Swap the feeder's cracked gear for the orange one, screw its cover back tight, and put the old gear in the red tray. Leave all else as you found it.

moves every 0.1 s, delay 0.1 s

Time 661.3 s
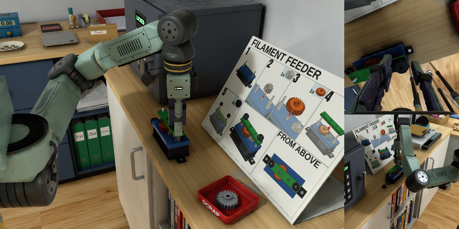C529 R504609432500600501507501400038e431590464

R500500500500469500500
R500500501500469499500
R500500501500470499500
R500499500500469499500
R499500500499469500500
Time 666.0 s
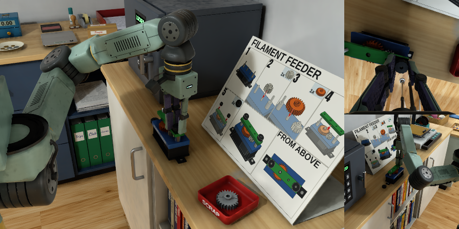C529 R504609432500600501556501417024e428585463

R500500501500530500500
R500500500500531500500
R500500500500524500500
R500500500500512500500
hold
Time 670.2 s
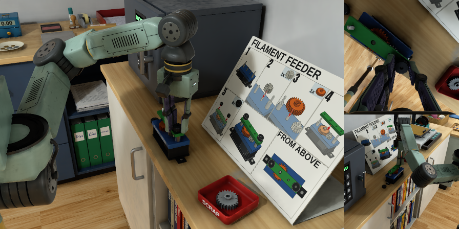C529 R504609432500600501588500452024e425578462

hold
hold
hold
hold
hold
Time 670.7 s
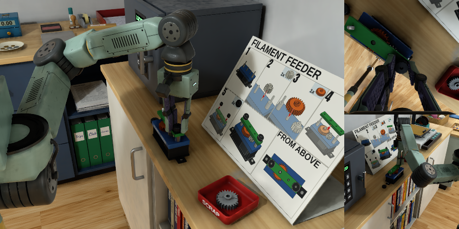C529 R504609432500600501588500452023e425578462

hold
hold
R500500500
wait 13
R500500500500507500500
R500500500500519500500
R500500500500528500500
R500500500500531500500
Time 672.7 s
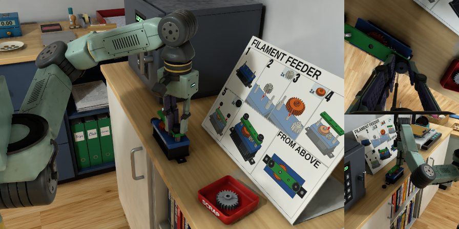C529 R504609432501600501578500437023e426580462

R500500500500532500500
R500500500500531500500
R500500500500530501500
R500500500500531501500
R500500500500531500500
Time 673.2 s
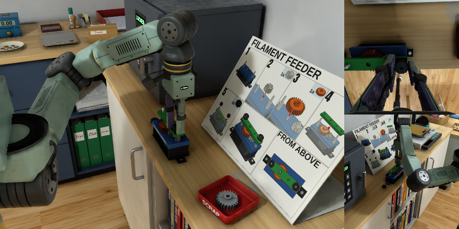C529 R504609432501600501530500404023e430588464

R500500500501523500500
R500500500501511500500
hold
hold
R500500500500500500514
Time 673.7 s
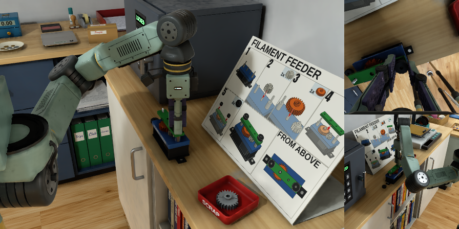C529 R504609432501600501502501400023e431591465

hold
hold
hold
hold
hold
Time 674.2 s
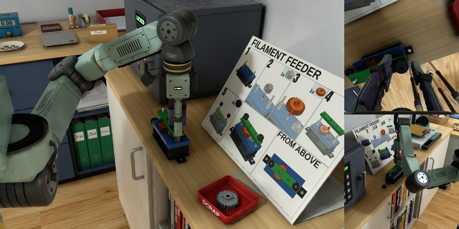C529 R504609432501600501502501400038e431591465

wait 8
R500500500500493500500
R500500500500481500500
R500500500500472500500
R500500500500469500500
R500500500500469499500
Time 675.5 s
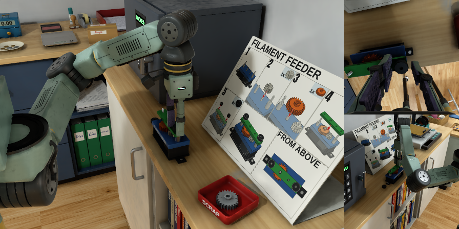C529 R504609432501600501526501404038e430588464

R500500500500469499500
R500500500500469500500
R500499501500469500500
R500499501499469499500
R499500500499477499500
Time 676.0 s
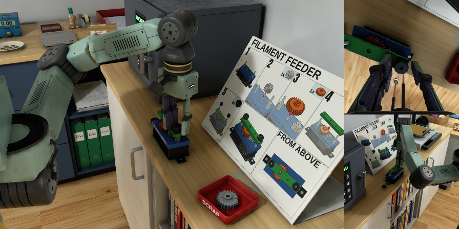C529 R504609432501600502576501435038e426581462

R499500500500489500500
R500500500
hold
hold
hold
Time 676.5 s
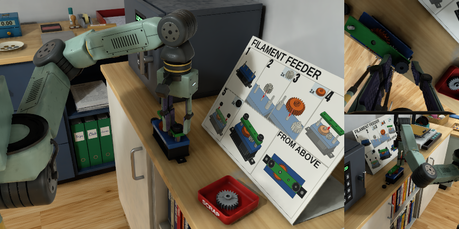C529 R504609432501600501588500452038e424579462

hold
hold
R500500500500500500462
hold
hold
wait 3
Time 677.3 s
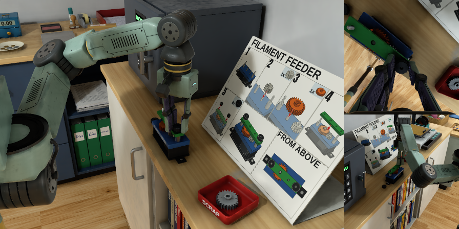C529 R504609432501600501588500452024e425579462

hold
hold
hold
hold
hold
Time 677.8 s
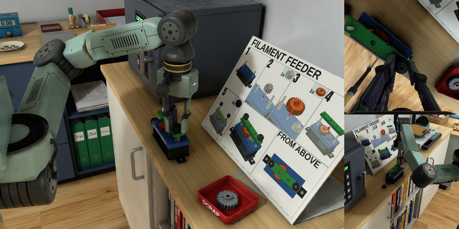C529 R504609432501600501588500452023e425579462

hold
hold
hold
hold
hold
R500500500
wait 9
R500500500500507500500
R500500500500519500500
R500500500500528500500
R500500500500531500500
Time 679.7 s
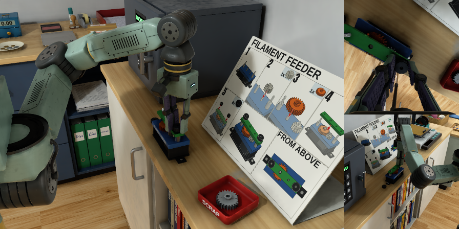C529 R504609432501600501577500437023e425581462

R500500500500531500500
R500500500500531500500
R500500500500531500500
R500500500500530501500
R500500500500531501500
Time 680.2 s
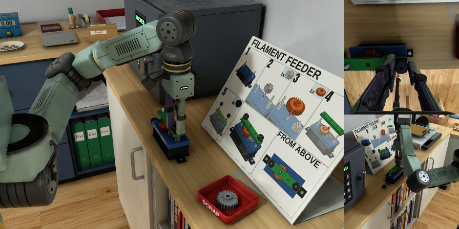C529 R504609432502600500530500405023e430589464

R500500500501524500500
R500500500501512500500
hold
hold
R500500500500500500515
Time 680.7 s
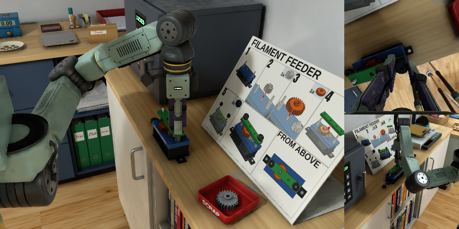C529 R504609432501600500502500400023e431591465

R500500500500500500514
hold
hold
hold
hold
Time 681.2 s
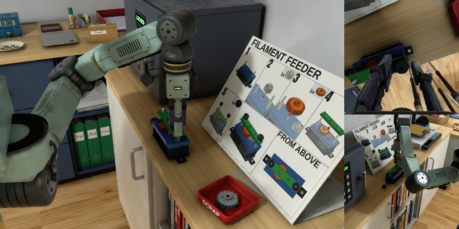C529 R504609432501600500502500400037e431591465

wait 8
R500500500500493500500
R500500500500481500500
R500500500500472500500
R500500500500470500500
R500500500500469499500
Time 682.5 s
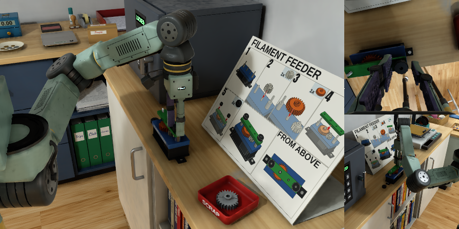C529 R504609432501600501526500404037e430589464

R500500500500469499500
R499500500500469500500
R499499501500469500500
R500499500500469499500
R500500500499476499500
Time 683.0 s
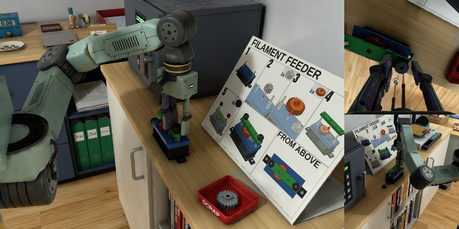C529 R504609432501600502575500434037e426582463

R500500500499489500500
R500500501
hold
hold
hold
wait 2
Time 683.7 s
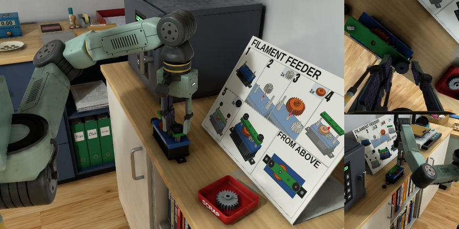C529 R504609432501600501588499452037e424579462

R500500500500500500462
hold
hold
hold
R500500500
hold
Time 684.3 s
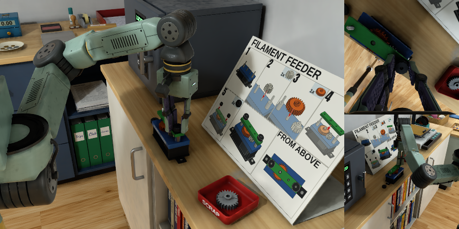C529 R504609432501600501588499452024e424579462

hold
hold
hold
hold
hold
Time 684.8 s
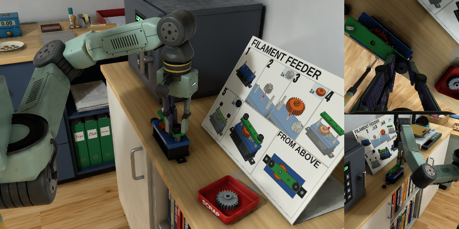C529 R504609432501600501588499452023e424580462

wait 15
R500500500500507500500
R500500500501519500500
R500500500501528500500
R500500500500531500500
R500500500500531501500
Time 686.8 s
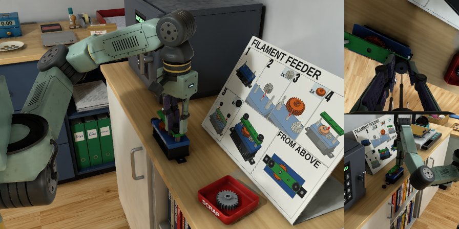C529 R504609432502600501570499428023e426583463

R500500500500531501500
R500500500500531501500
R500500500501531501500
R500500500501531500500
R500500500501524500500
